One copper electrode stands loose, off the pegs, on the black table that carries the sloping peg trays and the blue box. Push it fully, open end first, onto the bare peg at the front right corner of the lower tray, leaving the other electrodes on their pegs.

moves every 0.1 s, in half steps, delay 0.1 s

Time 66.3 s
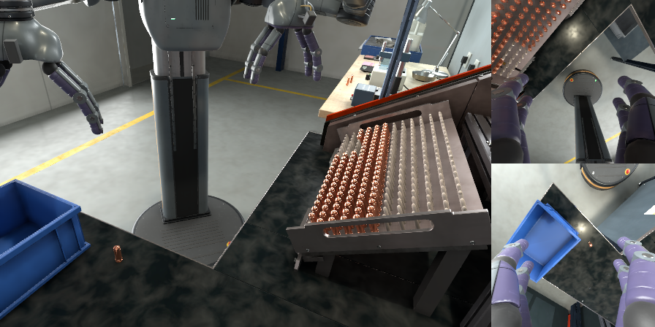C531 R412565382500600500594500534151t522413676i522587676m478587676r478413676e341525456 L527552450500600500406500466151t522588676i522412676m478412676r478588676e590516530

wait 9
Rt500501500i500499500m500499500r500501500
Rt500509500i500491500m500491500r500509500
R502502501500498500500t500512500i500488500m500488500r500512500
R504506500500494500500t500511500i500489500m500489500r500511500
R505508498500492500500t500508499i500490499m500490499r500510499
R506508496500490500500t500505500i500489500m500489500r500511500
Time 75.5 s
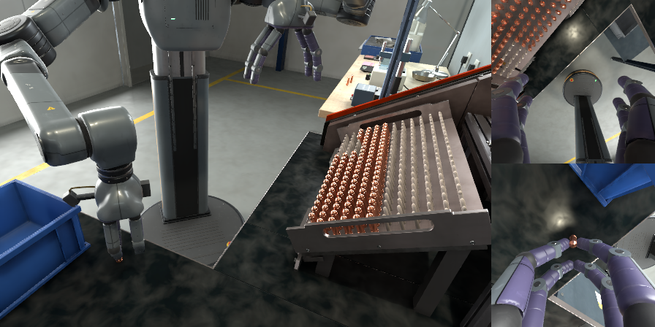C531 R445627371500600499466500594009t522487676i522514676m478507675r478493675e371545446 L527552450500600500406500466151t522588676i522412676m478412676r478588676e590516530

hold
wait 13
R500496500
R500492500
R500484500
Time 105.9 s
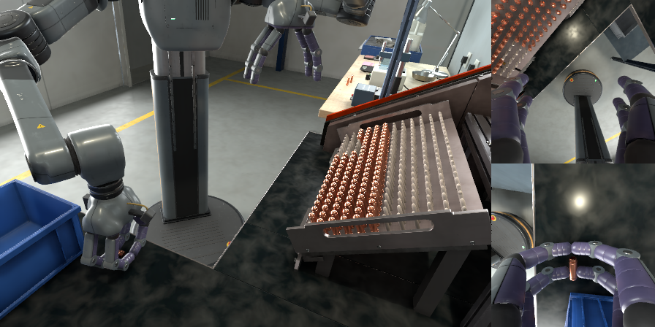C531 R442636370503600499473500404000t522490655i522506655m478514655r478485655e369542445 L527552450500600500406500466151t522588676i522412676m478412676r478588676e590516530

R508500497500494500500
R513498495500490500500
R518498495500486500500t500501499i500498499
R523500493500482500500
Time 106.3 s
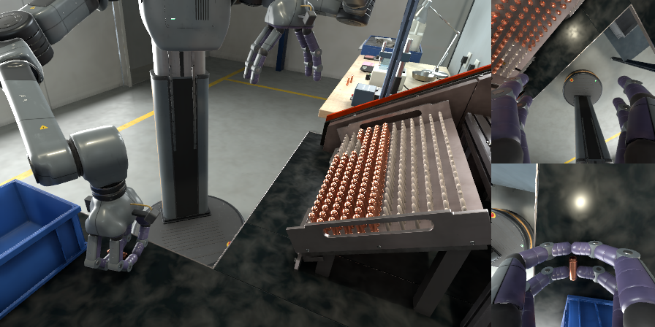C531 R444635369503600500479500402000t522490656i522506656m478514655r478485655e371542444 L527552450500600500406500466151t522588676i522412676m478412676r478588676e590516530

R526500492499478502500
R528500491499476502500
R529500489500476500500
R529500489498476499500
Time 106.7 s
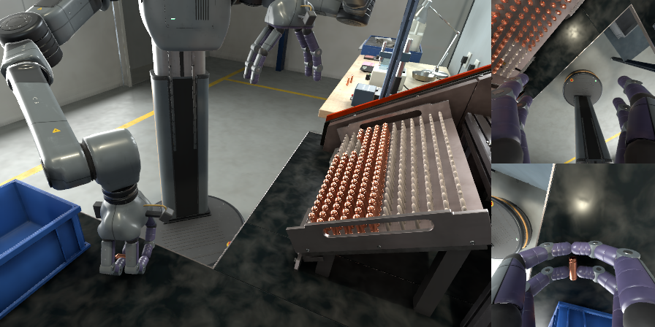C531 R450636367503600500496500400000t522490655i522506656m478514655r478485655e377542442 L527552450500600500406500466151t522588676i522412676m478412676r478588676e590516530

R528500491498476499500
R526500492500476500500
R526500492500478500500i500499499
R522502490498482499500
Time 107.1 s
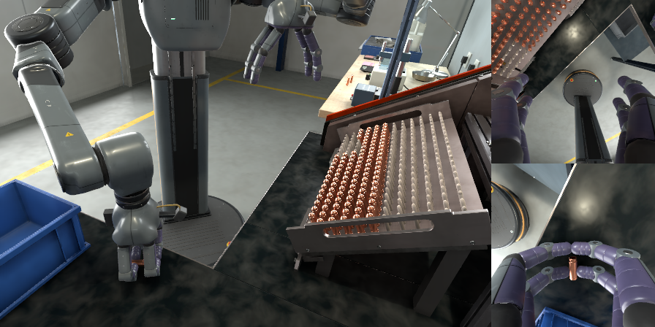C531 R456636365503600501515500401000t522490655i522506656m478514655r478485655e385542441 L527552450500600500406500466151t522588676i522412676m478412676r478588676e590516530

R519502493498484499500
R512504497500488500500i500498499
R508504497500494500500
R503506499
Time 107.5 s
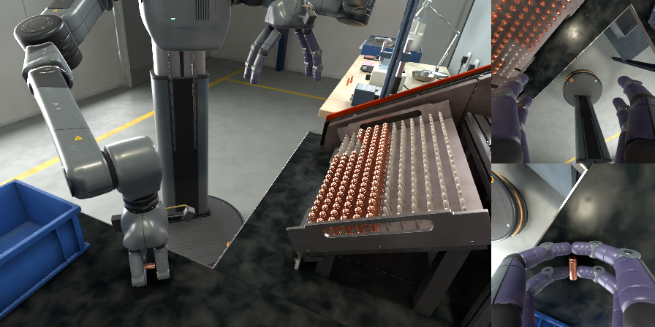C531 R460637364503600501526500403000t522490655i522506656m478514655r478485655e390542440 L527552450500600500406500466151t522588676i522412676m478412676r478588676e590516530

R500504500
R498504499
R500502500
hold
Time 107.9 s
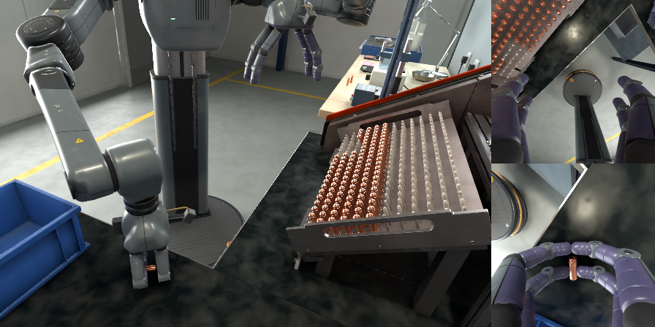C531 R460638363503600501526500403000t522490655i522506656m478514655r478485655e391543440 L527552450500600500406500466151t522588676i522412676m478412676r478588676e590516530

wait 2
Rt500500499i500500499m500499499r500501499
Rt500495500i500507500m500503500r500498500
Rt500489502i500514500m500507500r500494500
Rt500488502i500515501m500508501r500493501
Rt500492501i500511501
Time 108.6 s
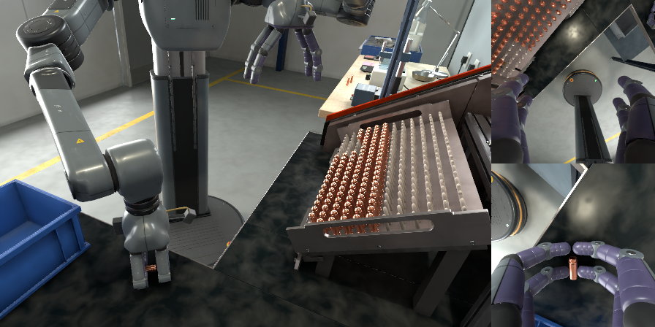C531 R460638363503600501526500403007t522485656i522512655m478517655r478483655e391543440 L527552450500600500406500466151t522588676i522412676m478412676r478588676e590516530

Rt500497499r500497500
R500500500500498500500t500499499m500501500
hold
hold
